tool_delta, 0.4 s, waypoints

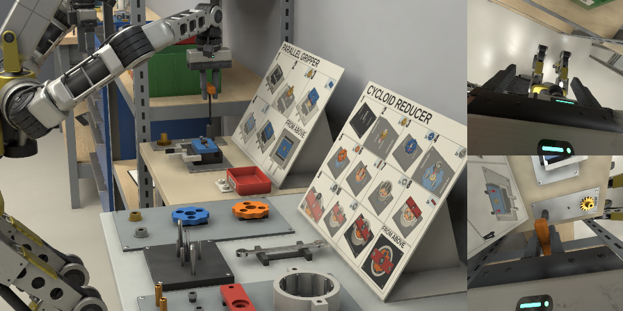R -67 451 2022, 0 100 1, -97 1 -25, 17. L -422 361 2205, 0 100 0, 38 0 -92, 110. Base. Camera 584, 0 29 96, 100 1 0

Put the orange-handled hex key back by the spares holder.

R500500513500500500483 L500500500 B500500500
